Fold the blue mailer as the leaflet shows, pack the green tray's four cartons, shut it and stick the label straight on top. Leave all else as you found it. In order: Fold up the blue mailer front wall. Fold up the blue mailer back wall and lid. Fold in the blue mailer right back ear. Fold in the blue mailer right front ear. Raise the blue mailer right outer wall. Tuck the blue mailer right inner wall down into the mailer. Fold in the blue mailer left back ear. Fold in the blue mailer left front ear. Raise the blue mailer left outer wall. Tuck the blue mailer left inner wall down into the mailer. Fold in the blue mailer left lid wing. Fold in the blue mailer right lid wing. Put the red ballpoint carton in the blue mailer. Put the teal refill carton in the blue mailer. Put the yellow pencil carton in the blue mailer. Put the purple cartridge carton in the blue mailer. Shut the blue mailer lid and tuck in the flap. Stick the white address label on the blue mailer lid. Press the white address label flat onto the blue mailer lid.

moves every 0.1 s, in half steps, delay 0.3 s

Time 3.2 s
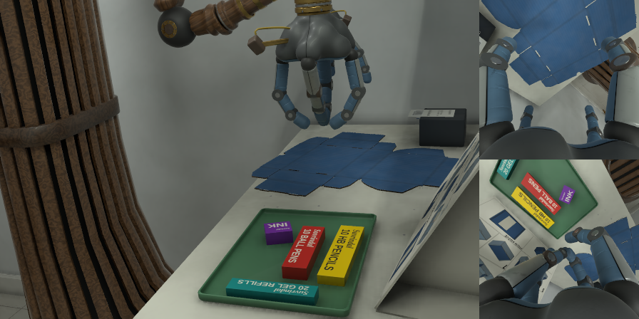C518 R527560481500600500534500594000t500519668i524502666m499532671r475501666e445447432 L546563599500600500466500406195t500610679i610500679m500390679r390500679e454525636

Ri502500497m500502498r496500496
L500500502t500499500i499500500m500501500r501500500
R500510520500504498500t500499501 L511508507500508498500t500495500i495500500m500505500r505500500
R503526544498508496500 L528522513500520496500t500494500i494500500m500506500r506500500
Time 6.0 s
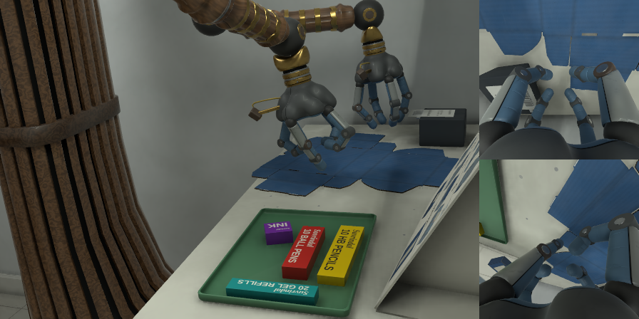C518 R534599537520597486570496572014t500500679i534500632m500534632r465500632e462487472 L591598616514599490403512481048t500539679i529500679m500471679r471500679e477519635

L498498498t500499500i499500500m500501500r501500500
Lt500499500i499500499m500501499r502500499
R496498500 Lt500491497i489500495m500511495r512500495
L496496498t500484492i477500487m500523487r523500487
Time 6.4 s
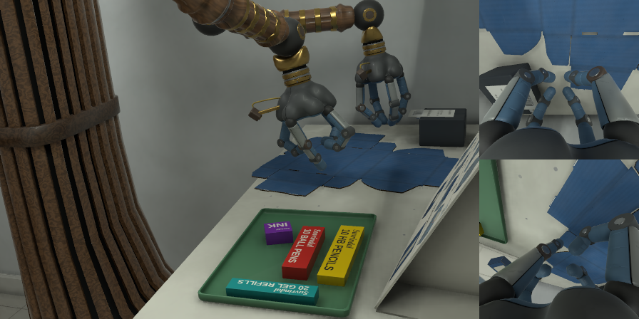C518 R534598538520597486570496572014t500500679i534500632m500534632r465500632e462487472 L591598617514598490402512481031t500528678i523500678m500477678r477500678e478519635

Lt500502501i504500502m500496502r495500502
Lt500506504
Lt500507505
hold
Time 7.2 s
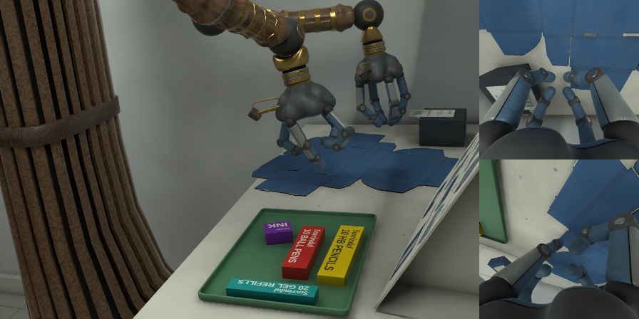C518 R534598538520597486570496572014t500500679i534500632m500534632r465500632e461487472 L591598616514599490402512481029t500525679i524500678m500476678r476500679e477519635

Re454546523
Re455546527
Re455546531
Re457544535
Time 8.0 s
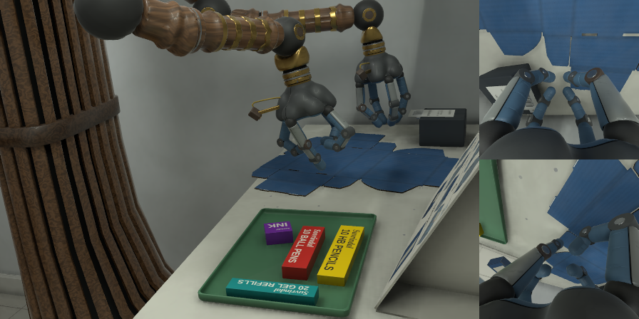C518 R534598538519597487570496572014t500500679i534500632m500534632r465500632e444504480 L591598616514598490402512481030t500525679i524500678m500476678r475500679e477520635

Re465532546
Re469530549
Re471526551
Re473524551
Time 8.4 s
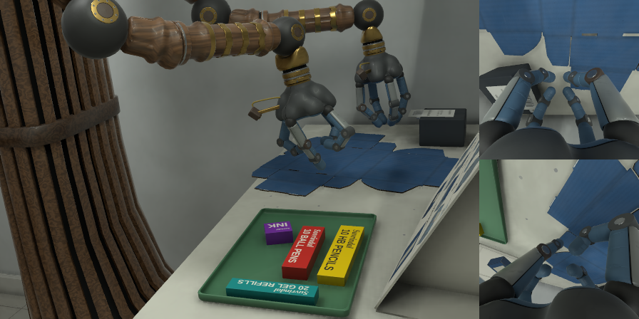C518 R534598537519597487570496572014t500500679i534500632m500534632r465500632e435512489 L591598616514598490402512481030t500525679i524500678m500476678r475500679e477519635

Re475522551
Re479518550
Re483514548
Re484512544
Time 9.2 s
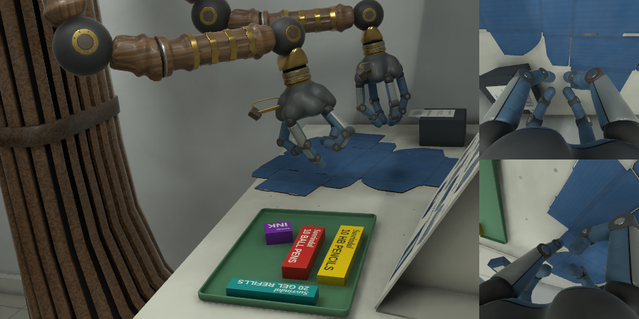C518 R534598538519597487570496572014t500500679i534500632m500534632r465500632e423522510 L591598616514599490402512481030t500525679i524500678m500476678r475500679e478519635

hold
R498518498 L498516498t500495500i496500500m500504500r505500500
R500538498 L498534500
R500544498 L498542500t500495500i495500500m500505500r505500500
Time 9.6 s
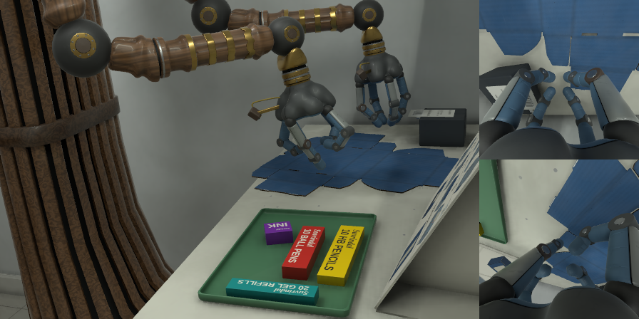C518 R534598538520597486570496572014t500500679i534500632m500534632r465500632e421523515 L591598616514598490402512481030t500525679i524500678m500476678r475500679e478519635

R500538498 L498540502t500495500i495500500m500505500r505500500
R494528503 L486530505t500495500i495500500m500505500r505500500
R488520503 L471518509500496498500t500495500i495500500m500505500r506500500
R476510498500496500500 L448506505500492498500t500494500i495500500m500505500r506500500
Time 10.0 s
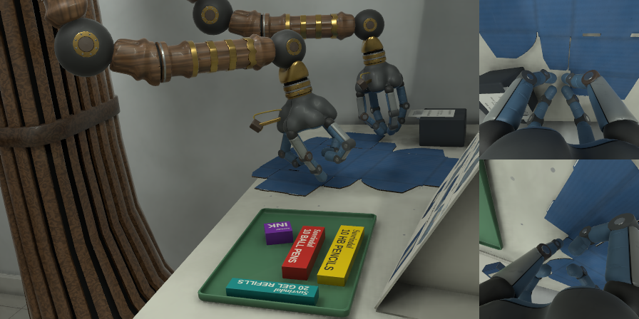C518 R534606537520597486570496572014t500500679i534500632m500534632r465500632e422523515 L591606616514599490402512481020t500519679i520500679m500480679r480500679e479519635

R465502492500492500500 L428502501500490500500t500496500i495500500m500505500r505500500
R456502482500488500500 L422502500500488500500t500496501i494500500m500506500r505501501
R455502474500486498500t500497502 L421502498500488500500t500495500i494500499m500506499r506501499
R457500474500486500500t500496502 L421504496500488500500i493501499m500508499r505501499
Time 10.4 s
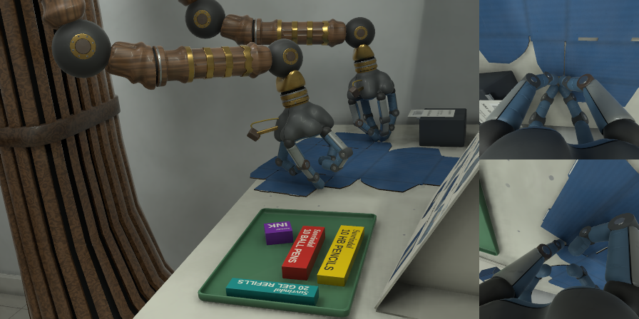C518 R532610537520597486568496573012t500502678i534500632m500534632r465500632e420523517 L584609618515598490403512478006t500511679i514500679m500485679r488499679e473521636

R457500474498486500500t500495502 L423504496500486502500t500493496i489501494m499512494r511502494
R457500472498486500500 L423506496500486502500t500482489i474501484m499527483r526502484
R455502472498486500500t500496502 L423506496500488502500t500473481i462501471m499539470r538502471
R459502476498488500500 L429504495500490502500t500472480i460501469m499541468r540502469
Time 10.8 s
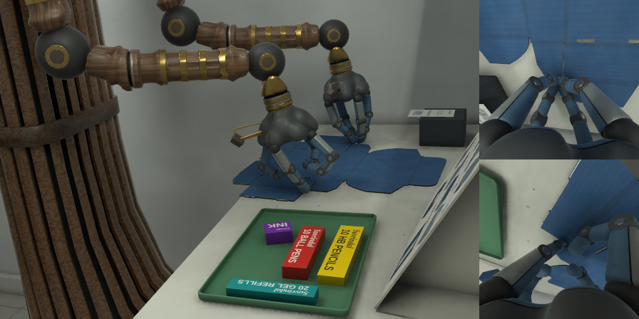C518 R523610533522597490560495580013t500502678i534500632m500534632r465500632e406526535 L568609618516598492406513469002t500509680i512499681m501487682r489498681e456525639

R466502481498492500500 L439502496500492502500
R478502486498494500500 L453502497500494502500t500473481
R487502491t500495503 L470502497500496500500
L484502498
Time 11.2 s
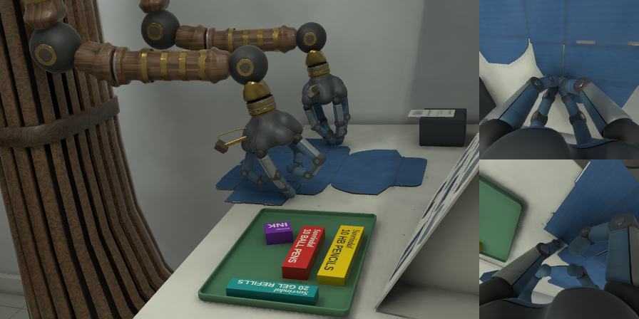C518 R515610528523597492552495585013t500501678i534500632m500534632r465500632e398524550 L553609617517598493409513460000t500507679i510499680m501489680r491498680e442526642

hold
R496502498t500494503
hold
hold
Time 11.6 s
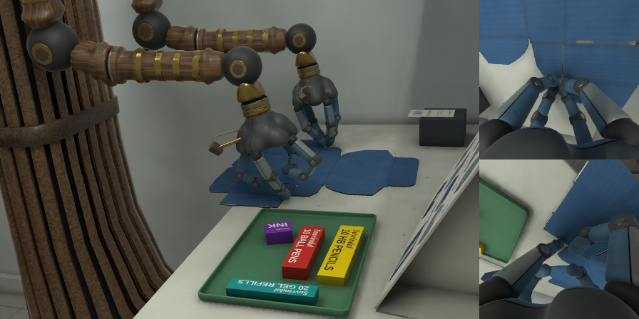C518 R513610526523597492550495586013t500501678i534500632m500534632r465500632e396524553 L548609617517598494410513458000t500507679i510499680m501489680r491498679e436526644

Rt500493504e501504488
Re498506478
R496502498e497506472
Re499504472
hold
Rt500493504e500504476
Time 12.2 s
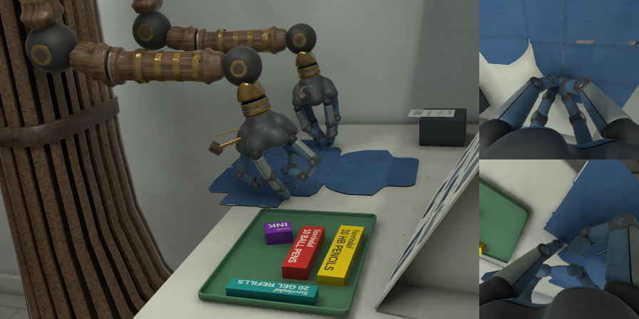C518 R513610526523597492550496586013t500501678i534500632m500534632r465500632e395524551 L548609617517598493410513458000t500507679i510499680m501489680r491498679e436526644

hold
Rt500492504e502504476
Rt500491504
Re502502478
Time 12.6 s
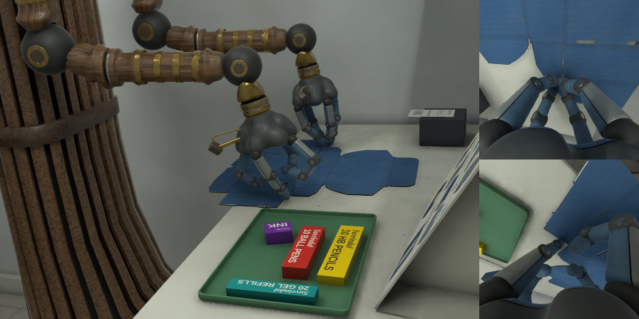C518 R513609526523597492550495586013t500501679i534500632m500534632r465500632e394525546 L548609617517598494410513458000t500507679i510499680m501489680r491498679e436526644

Rt500492503
Rt500491504e502502480
Rt500493503
Re502504482
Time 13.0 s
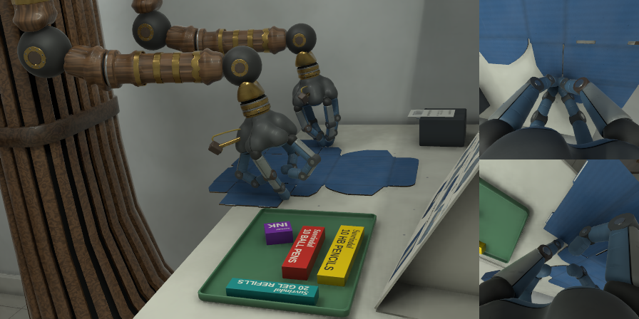C518 R513609526523597492550495586014t500500679i534500632m500534632r465500632e394525543 L548609617517598493410513458000t500507679i510499680m501489680r491498679e436526644

hold
R490482505504506500500e493500489 L491484491500498504500
R481452514510518499500t500494503 L482458478499498508500
R465446534522536496500t500501500 L469454453496500517500
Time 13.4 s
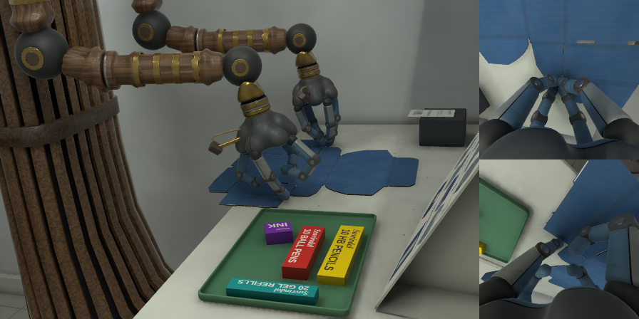C518 R513609526523597492550496586015t500500678i534500632m500534632r465500632e393526539 L548609617517598494410513458000t500507679i510499680m501489680r491498679e436526644

R445466552533558493500t500505498 L451474431495500525500
R434486565539570492500t500506497 L443488417493500529500
R433490569541572492500t500504498e416480539 L441494416493500531500
R433492567541572492500e407478514 L443496413493500531500
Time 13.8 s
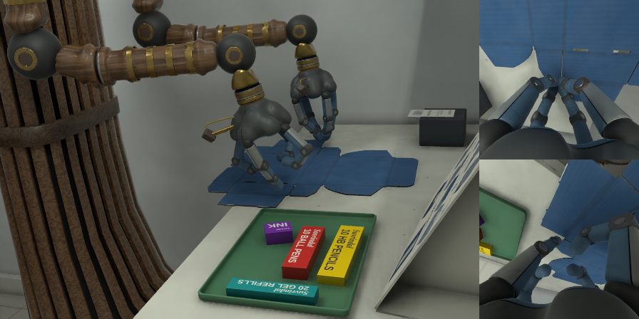C518 R509602530524597496562488578020t500494681i534500632m500534632r465500632e388525541 L544603611510599492410506457000t500507679i510499680m501489680r491498680e436526643

R431492568541570492500e398472505 L443496413491500531500
R429498572539560488500e391460519 L443498415491500531500
R426506580532544481500e387450512 L443504417491500531500
R428518586519518472500e388450489 L458520440494500523500
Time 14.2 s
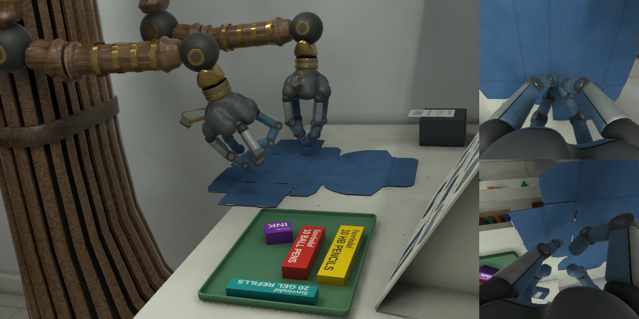C518 R495599545532594511590466528015t500500679i534500632m500534632r465500632e370521549 L531602593489599488411485457000t500507679i510499680m501489680r491498680e442526641

R433528587502488462500e404456470 L481540472
R439538587491470457500 L493544493498500504500
R445542586490466457500 L500532498
R467556574491472467500 L500518500498500500500m499539469
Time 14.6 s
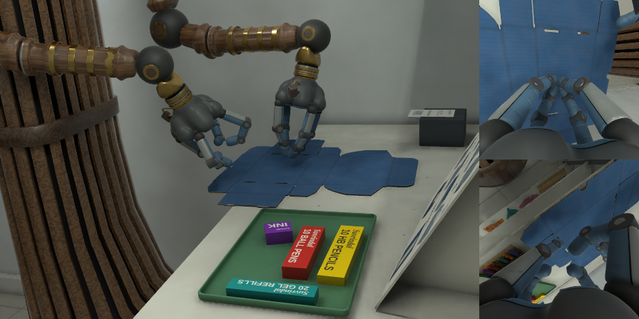C518 R481600562549585519587453489014t500500679i534500632m500534632r465500632e346511551 L520603577470594483416466458000t500507679i510499680m501489680r491498680e449526637

R500572554494484481500
R535560531499492492500
R560530512500496498500
R557490502r500500501e538522494
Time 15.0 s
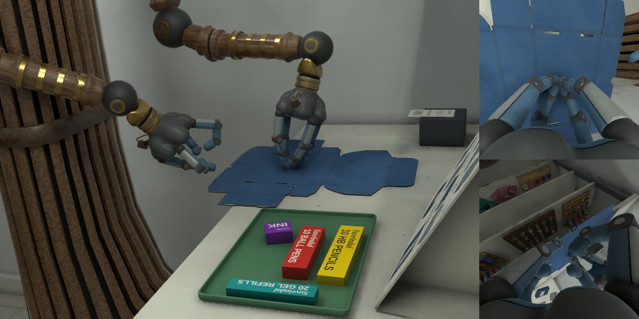C518 R470609580566571526571430510014t500500679i534500632m500534632r465500632e337507541 L519608576468593483416464459000t500508680i510500680m501491679r491499680e452525636

R536460500e508506495 Lm499537470
R528442497
R529436491t500504498
R543440486
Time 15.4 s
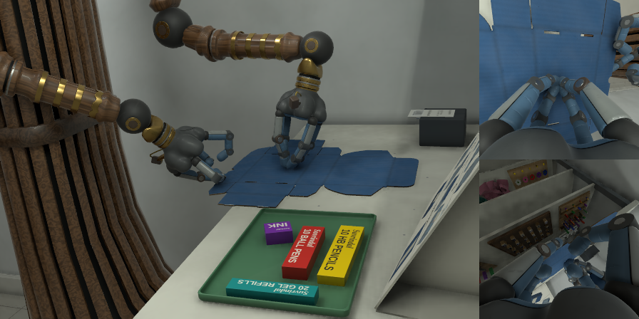C518 R479616584568568527568428513017t500497680i534500632m500534632r466501631e347513541 L520608576468593482416464459000t500508680i510500680m501491679r491500680e452526636

R558450480t500509495
R568470477t500510494
R568490477t500511494
R558502478t500510495 L492516501
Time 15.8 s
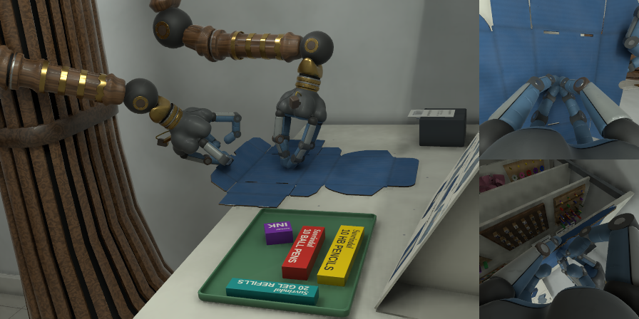C518 R485604583567569528568428513021t500493682i534500632m500534632r466500632e346513540 L520608576468593482416464459000t500508680i510500680m501491679r491499680e452526636

R544508481r501497499
R523506492t500507496
R510502497
R488492503t500502499
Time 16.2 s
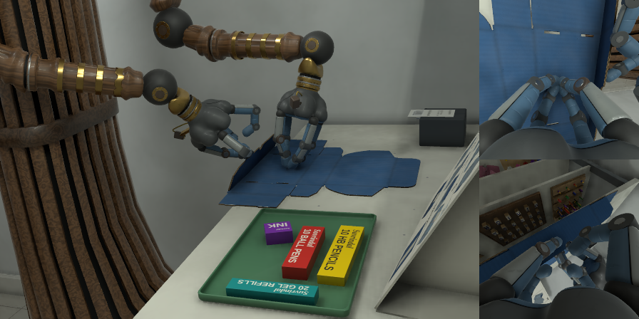C518 R497601578567569528568428513015t500500679i534500632m500534632r465501633e355517538 L520608576469593482416464459000t500508680i510500680m501491679r491499680e452526636

R465480512t500501500
R444476520496498502500t500498501
R438472525493496507500t500499500
R448472525486492516500t500499500
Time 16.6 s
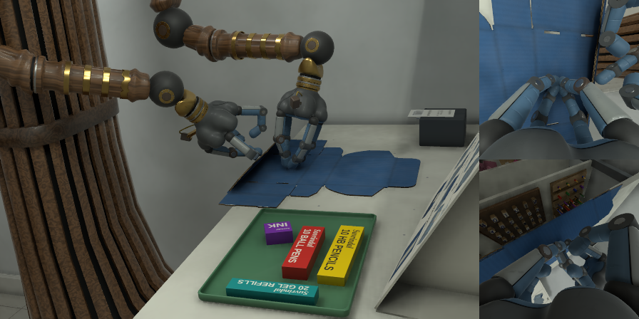C518 R499601578567568528568428513008t500506675i534500632m500534632r466500632e356518537 L520608576469593482416464459000t500508680i510500680m501491679r491499680e452526636

R464472526477486529500t500496502
R488472519474482537500t500495503e550524501
R509472513474480541500t500496503e594542476
R519474508478482538500e612546476
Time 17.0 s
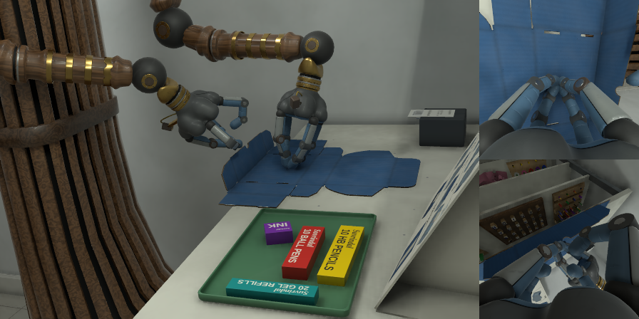C518 R487596582562574526572433519009t500506675i534500632m500534632r466500632e347513541 L520608576469593482416464459000t500508680i510500680m501491679r491499680e452526636

R521478508481484534500e611538486
R515484507487488528500
R508490503492492519500
R504494502495494511500
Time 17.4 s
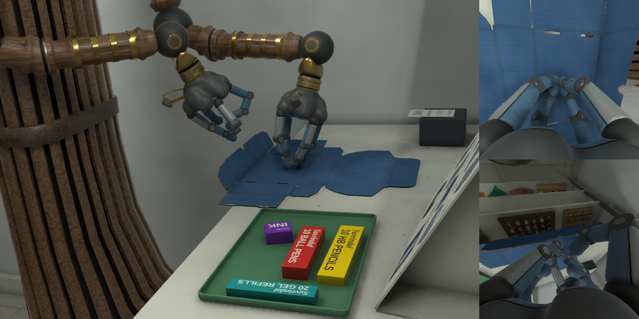C518 R486591585537591518582459539014t500500679i534500632m500534632r466500632e362520539 L520608576469593482416464459000t500508680i510500680m501491679r491499680e452525636

hold
hold
R498500500
Rt500502499i498500505m500498505r503501504
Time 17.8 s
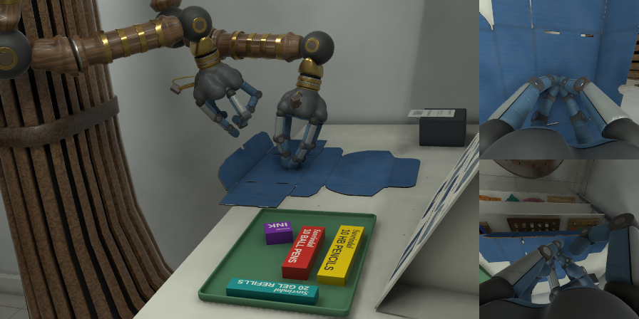C518 R488588586523596513584474547014t500500679i534500632m500534632r466500632e375524538 L520608576469593482416464459000t500508680i510500680m501491679r491499680e452526636

Rt500510494i493501525m500493525r507501525
Rt500516490i498503546m500498546r507502546
Rt500518488i501504546m499501546r498503547
Rt500519486i500504527m499500527r497503528
Rr502502509
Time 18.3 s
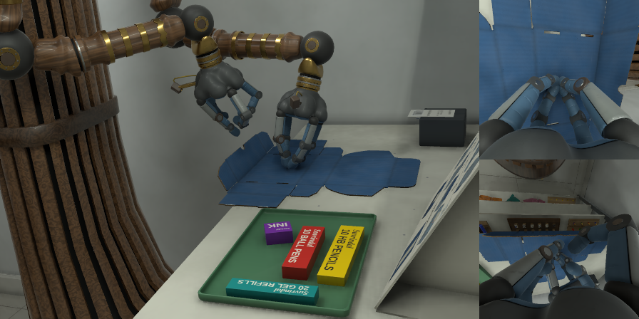C518 R488588586522597513584474548008t500504677i532500642m500532642r468500642e376524538 L520608576469593482416464459000t500508680i510500680m501491679r491499680e452526636

Rt500507494
Ri497500500m500494499r503500500
Rt500503498i500500501m500498500
Rt500502498m500498500 L490492501t500475483i465500474m499533475r535501474
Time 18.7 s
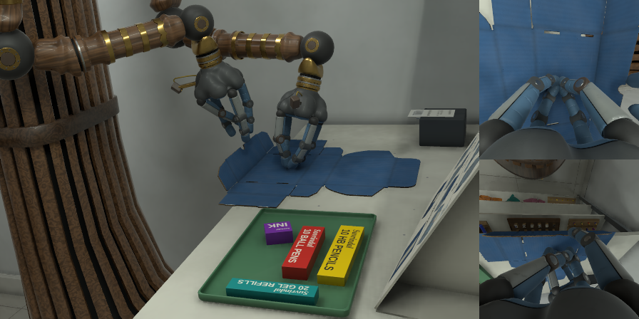C518 R488588586522597513584474548000t500527661i534505689m499534689r465503689e376524538 L520608576469593482416464459000t500508680i510500680m501491679r491499680e452526636

Rt500503497 L492456503t500485491i478500486m499521487r522501486
Rt500502499m500498500 L511434507496498498500t500501498i498500497m499502497r501501497
Rt500503498 L532442517490494499500t500509500i505500499m499494499r493501499
L543458524486494499500t500504499i502500499m499498499r497501499
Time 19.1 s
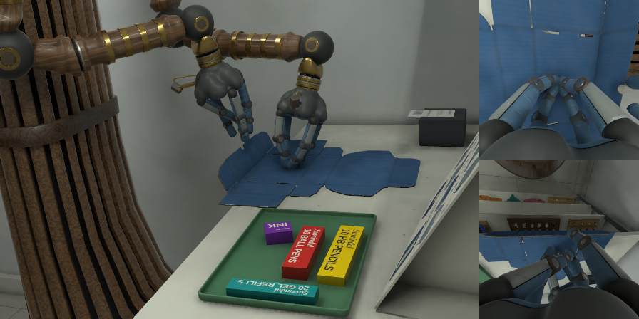C518 R488588586522597513584474548000t500528661i533505690m499535690r468504689e376524538 L520608576468593482416464459000t500508679i510500680m501490680r491499680e451526636

Rt500499500 L551468527486492499500t500504500i503500500m499497500r496501500
R506502499500520498500t500501499 L553472527486492497500t500503500i504500500m500496500r496500500
R518504498500548496500t500503497 L551474527486492497500t500506500i506500500m500494500r494500500
R526504497500566496500t500502499m500496499 L547474527486492497500
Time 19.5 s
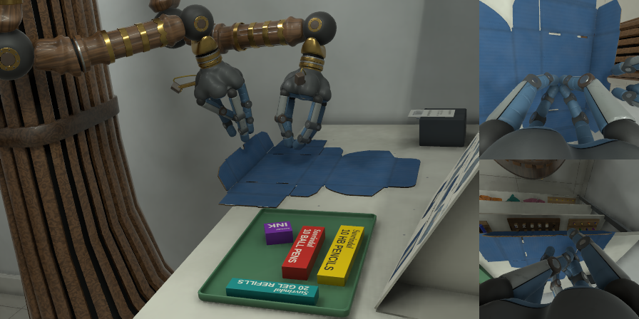C518 R488588586522597513584474548000t500528661i532505690m499536690r468504689e376524538 L525596579470592475417462459009t500514679i514500679m500486679r486500679e451526637

R528504497500570496500t500503498 L549474527486492497500t500505500i505500500m500495500r495500500
R530506499502570496500 L549474525486492499500t500504500i505500500m500495500r495500500
R528512499501572494500t500501499m500497500 L549474527486492499500t500505500i506500500m500494500r494500500
R524528498499558494500m500498500 L551476525484492500500t500504500i505500500m500495500r495500500
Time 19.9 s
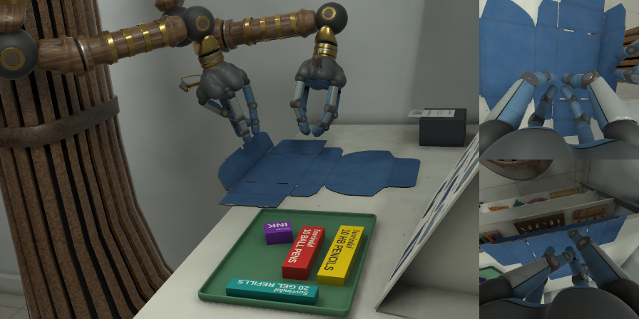C518 R492589586527596505594473520000t500527661i532505690m499535690r468504689e378524539 L537590584473589464419459458019t500520679i519500679m500481679r481500679e455525638

R512550499500536498500t500502498m500496499 L553482525484488500500t500505500i505500500m500495500r495500500
R500562500502518500500t500503497m500496499 L556492520484484504500t500505500i505500500m500495500r495500500
R492558501502506498500m500496499 L560502520483482510500t500506500i505500500m500495500r495500500
R486542503 L566512517479478514500i505500500m500495500r495500500
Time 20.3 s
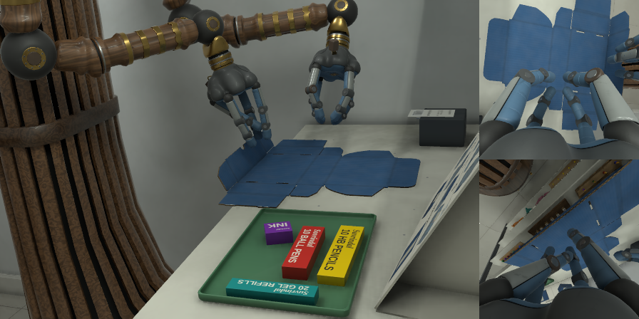C518 R499593585529595491591469473000t500527662i532505690m499536691r468504689e388525540 L549585590476584452422454458030t500525679i525500679m500475679r475500678e462524638

R488526503 L570522517480472518500t500505500i505500500m500495500r495500500
R492512501t500502498 L566532511482472518500t500504500i506500500m500494500r494500500
L555538506484474516500t500509500i510500500m500490500r490500500
L534534500489482511500t500513500i514500500m500486500r486500500
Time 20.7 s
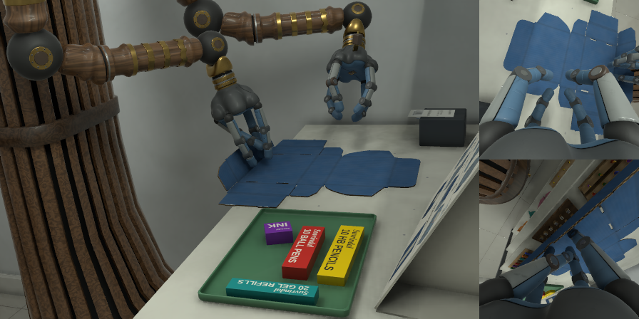C518 R498605585529595488589469465000t500527661i532505690m499535690r468504689e389526539 L562585594478575438432443455042t500532679i530500679m500470679r470500678e474521638

Rt500501499 L512526495t500516500i517500500m500483500r483500500
R496502500 L497514494t500517500i518500500m500482500r482500500
R496508500 Lt500517500i518500500m500482500r482500500
R498512498 L496500498t500517500i518500500m500482500r482500500
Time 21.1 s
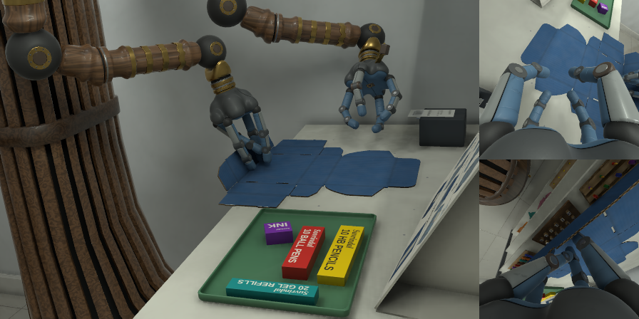C518 R497606586529595489589469465000t500527661i532505690m499535690r468504689e389525540 L575592595481563425448428453063t500542679i541500678m500459679r459500678e490514640

R498514498 Lt500517500i518500500m500482500r482500500
Lt500517500i518500500m500482500r482500500
R498504498 Lt500515500i516500500m500484500r484500500
L493496489
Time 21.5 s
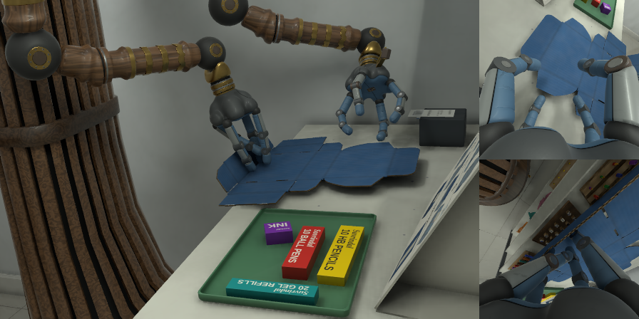C518 R497608586529595489589469465000t500526662i532506690m499535690r468504689e389525539 L575594594481564425448429452108t500564679i563500679m500437679r437500678e490514639

Rm500496499 L483498472r491501500
L478498458r492502500
Ri501500500m500496499 L477498454
Rm500497500 L478496458r494501500
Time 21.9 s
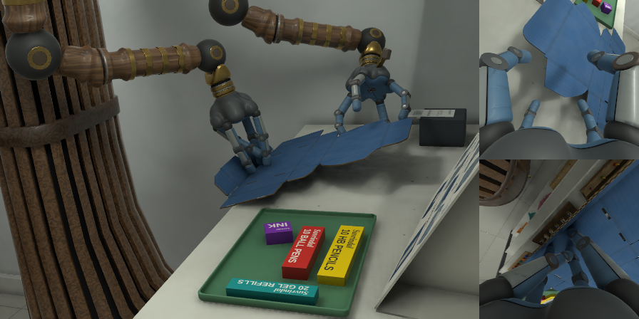C518 R497609586529595489589469465000t500526662i531505690m499535690r468504689e389525540 L575594593482564425448429452147t500584679i583500679m500417679r420499679e489515639

Ri502501500m500498500 L480494462
Rt500501499i503502500 L483492472
Rm500497499 L488488485r499501500
R502496498t500504496 L493490495r501500500
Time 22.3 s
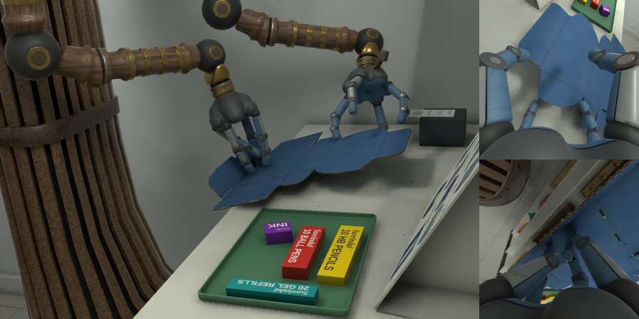C518 R497609586529595489589469465000t500526662i530504689m499535690r468503689e389525540 L571594585481564426448429452149t500585679i584500679m500416679r416498679e485517637

R504488498t500505496i503502501m500497499r500502500 L498494498r503500500
R512478495 Lr503499500
R523472490500496498500t500502498i500500501r499502500
R533476485499478492500t500501499i498499500r500499500
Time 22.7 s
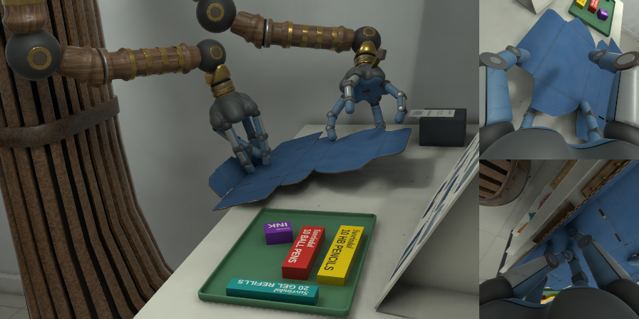C518 R497608586529595489589469465000t500527661i532505689m499535690r468503689e389526539 L569592581481564426448429452149t500585679i584500679m500416679r412501679e481518636

R536490480500452482500t500502498m500497500r500499500 Lr501500500
R534500480502438476500
R528502481502436476500m500496499
R526504483502438476500m500496499
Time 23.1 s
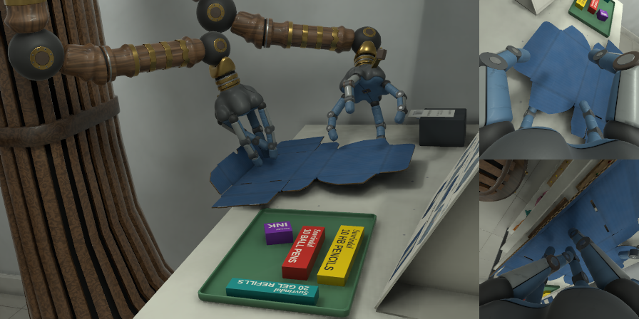C518 R502604584532594491590467472000t500527661i534506690m499536690r468504689e390526539 L569592581481564425448429452150t500585679i584500679m500415679r414500679e481518636

R526510483502440476500
R523516486500448478500m500496499
R511520491501470488500
R502524496
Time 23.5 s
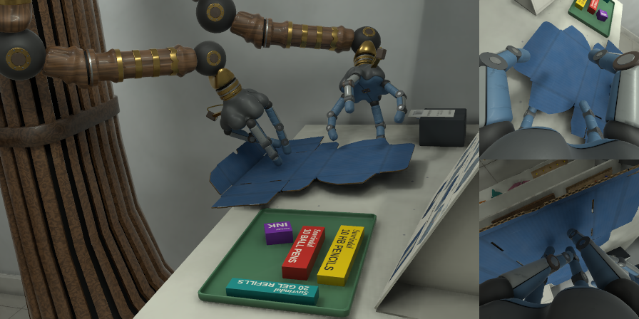C518 R510604581547588510587452514000t500527661i532505690m499536690r468503689e380525539 L569592581481564425448429452150t500585679i584500679m500415679r415500679e481518636

R496524498
R494520501
R496520500r498496501
Ri501495500r497494501 Lm500502500
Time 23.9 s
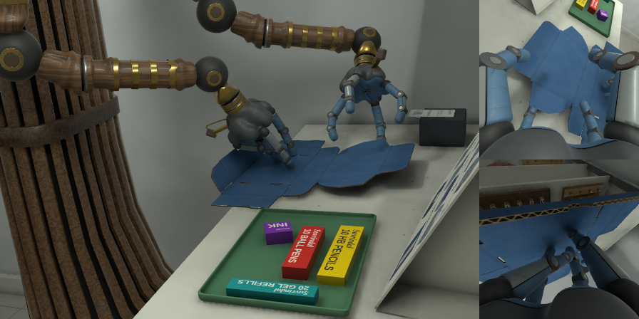C518 R514608579551583522576444534000t500528661i532506690m499536690r469506689e380525536 L569592581481564425448429452151t500585679i584500679m500414679r415500679e481518636

Ri501494500r497493501
Ri501493500r496492501
Ri500492500r496491501 Lm499503500
Rr496490502
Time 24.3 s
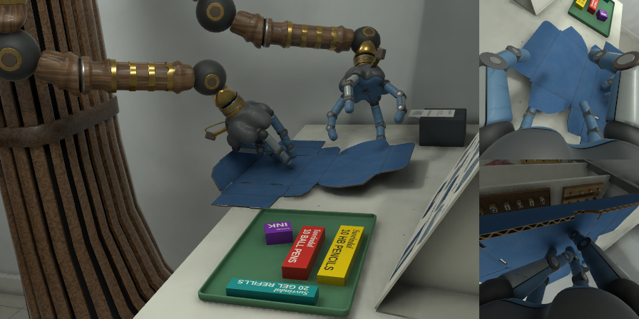C518 R513608579552582523575443533000t500528661i532510689m499536690r470509689e379525536 L568592581481564425448429452151t500585679i584500679m500414679r415500679e482518636

Ri498491500r495490502
Rr495489501 L500496502
Ri498490500r501488500 Lm500502501
Rr493487501
Ri499490500r492487501 Lm500502501
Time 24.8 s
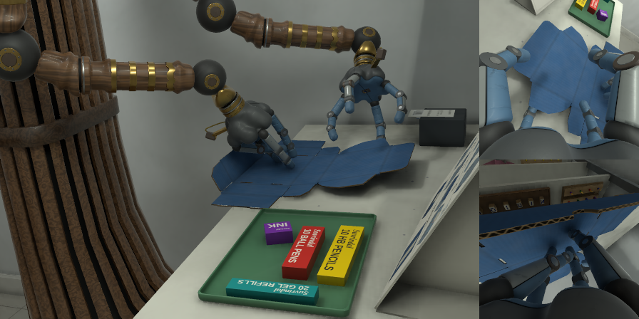C518 R513608579552582523575443533000t500528661i532508689m499536690r471508689e379525536 L569592581481564425448429452150t500585679i584500679m500415678r415500679e482518636

Ri499490500 L498498500
Rr491487501 L482482498500504496500m500502500
Ri499490500r490486501 L460460498497510490500
Rr490486500 L446448504496512482500
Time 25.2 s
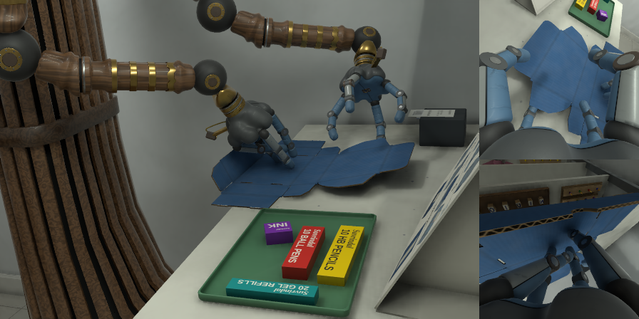C518 R514608579552582524575443533000t500528661i531507689m499536690r471506689e380525536 L569592581481564425448429452150t500585679i584500679m500415679r415500679e482518636

Ri499490500r489486500 L443448514494512477500
Ri499490500 L440454520491514473500m499504500
Rr493486499 L436462525491514471500
Rr493486500 L432472527493516469500m498505500
